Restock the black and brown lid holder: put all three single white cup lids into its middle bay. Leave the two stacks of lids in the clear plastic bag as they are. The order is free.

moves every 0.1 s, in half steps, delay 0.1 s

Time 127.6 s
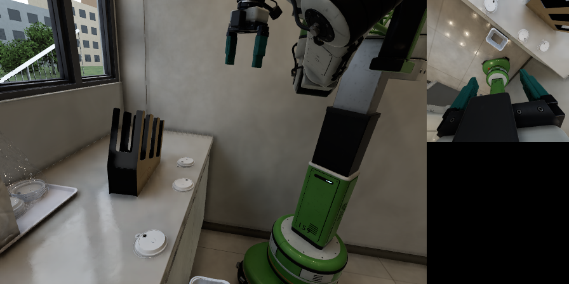C521 R521502405500600500437500578094e545477333

hold
R494512511500502500500e503488504
R485534528500506500500e496478509
R473560546498512498500e463488520
R460580565498516498500
R455592579498518498500
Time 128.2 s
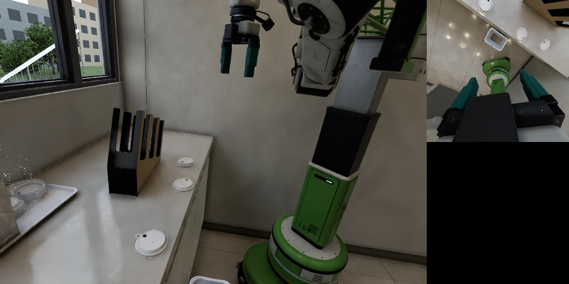C521 R516511412501600499442502581094e542474335

R458594582500518500500
R460594582500518500500
R457590580500518500500
R455588581500518500500
R457592580500518500500
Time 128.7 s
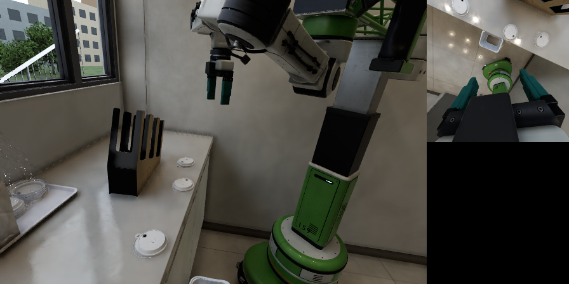C521 R505536433502600497456503590094e516480351

R459594580498516500500
R463594579498516500500
R465594581500516500500e439570582
R462596583500514500500
R460596584500512500500
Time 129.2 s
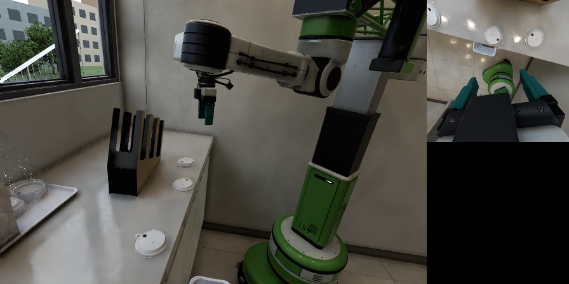C521 R495560454502600495470505595094e496495372

R462596581498512502500
R461594579498512502500e471556588
R457592580500512500500e477552588
R455590579500512500500e485552585
R456592576500512500500e491556586
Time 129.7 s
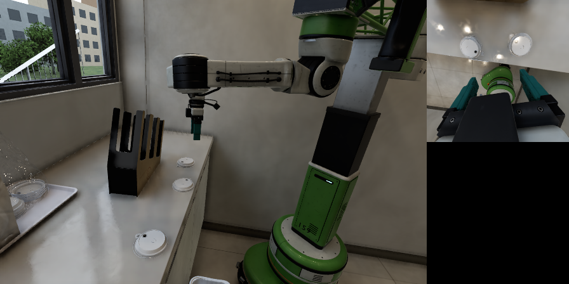C521 R485585475502600493480507598094e487511395

R462592573500512502500e497554584
R469598568500510502500e502558581
R476596552500508502500e508556568
R484594532500504500500e512556549
R491580516e512548530
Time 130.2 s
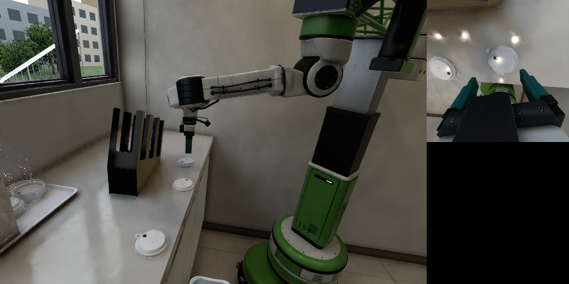C521 R477610491501600492489508599094e487525416

R497564507e511538516
R500540502
hold
hold
hold
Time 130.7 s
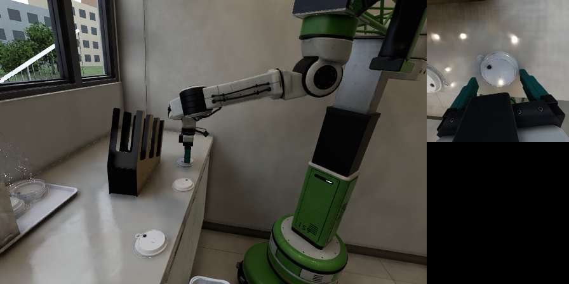C521 R476622492501600493489508599094e489533421

R500500500
hold
R498500502
R495500505
R491502508500498500500
R491502508
R493504507500496500500
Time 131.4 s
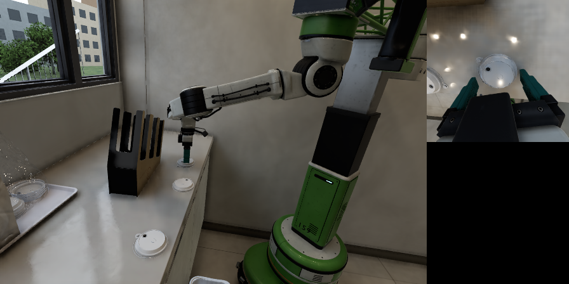C521 R475622493501600493489507599094e489534422

R495506505500496500500
R496510501500496500500
R498510498
R500512498500498502500
R500512500
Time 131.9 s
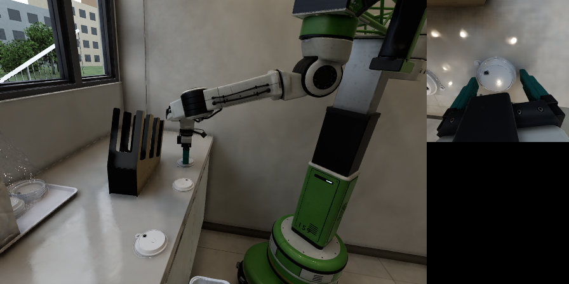C521 R474624494502600493486508599094e490535423

R502512500
R502512500
R502512500
R500510500
R500500500
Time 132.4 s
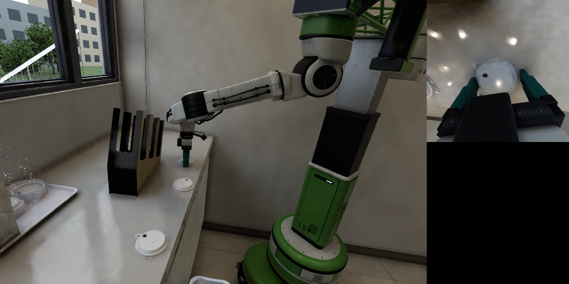C521 R474627494501600493485507599094e491537424

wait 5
R500500500500500500497
hold
hold
R500500500498500500508
R500500500500500500497
R500500500500500500500
hold
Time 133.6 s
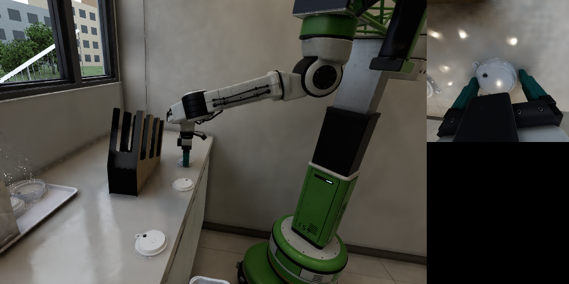C521 R474627494501600493485508599091e491537424

hold
R500500500500500500497
hold
R500500500500500500497
hold
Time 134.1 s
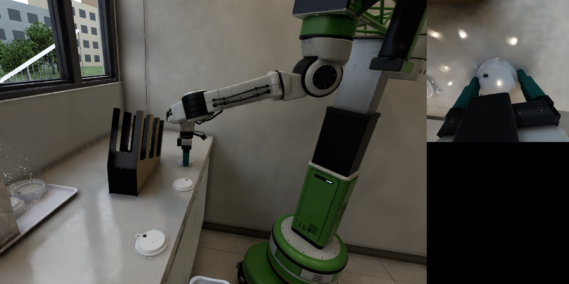C521 R474627494501600492485508599086e491537424

hold
R500500500500500500497
R500502500500500500496
hold
hold
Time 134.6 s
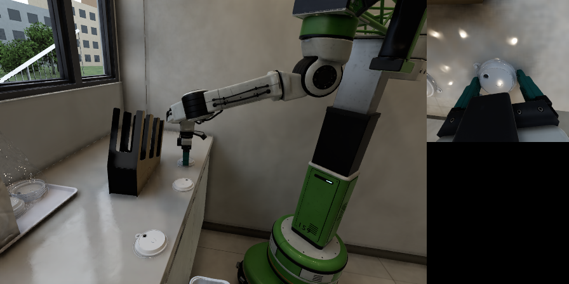C521 R474627494501600492485508599082e491537424

R503476504500506500500
R503448505498512498500
R500426500493524495500
R496424489486538493500e486448511
R490426480480552492500e486442521
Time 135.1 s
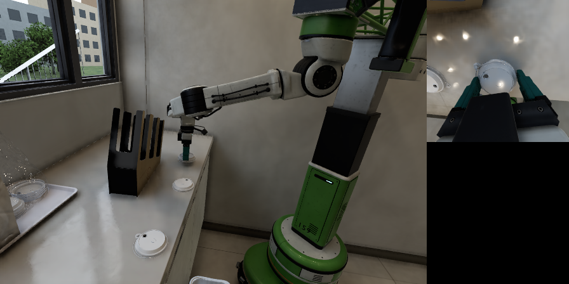C521 R474618494502599489495511599082e489532424

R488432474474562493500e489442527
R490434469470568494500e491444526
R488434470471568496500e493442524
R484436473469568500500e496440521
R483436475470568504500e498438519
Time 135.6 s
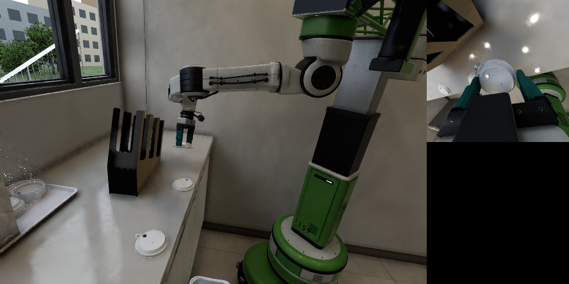C521 R471600487495594468547531583082e486517429

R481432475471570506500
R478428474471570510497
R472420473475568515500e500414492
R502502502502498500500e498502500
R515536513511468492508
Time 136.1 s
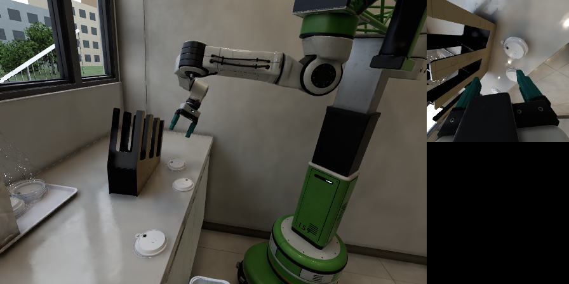C521 R466582481463583458581551530080e486499430

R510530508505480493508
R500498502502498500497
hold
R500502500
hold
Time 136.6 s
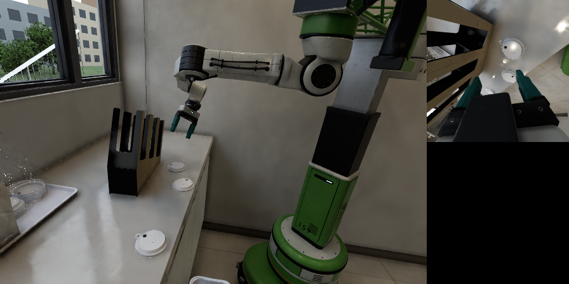C521 R467586482472586457577547543077e486504431

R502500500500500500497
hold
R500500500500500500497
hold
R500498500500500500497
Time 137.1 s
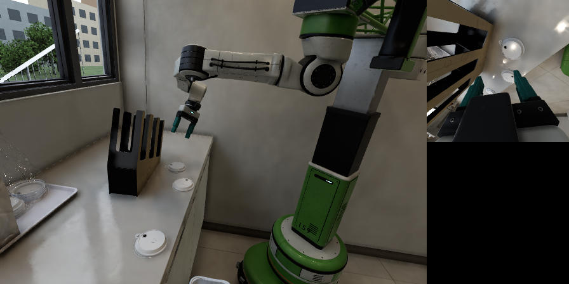C521 R467586482472586457577547543068e486504431

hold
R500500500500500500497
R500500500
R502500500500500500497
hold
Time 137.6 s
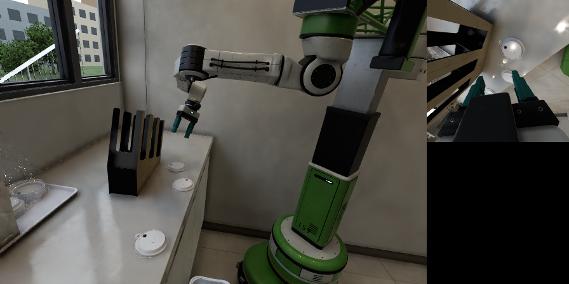C521 R467586482472586457577546543062e486504431

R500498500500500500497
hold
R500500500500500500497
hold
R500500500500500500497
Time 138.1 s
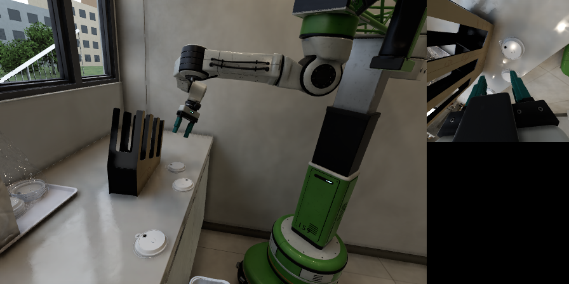C521 R467586482472586457577546543053e486504431

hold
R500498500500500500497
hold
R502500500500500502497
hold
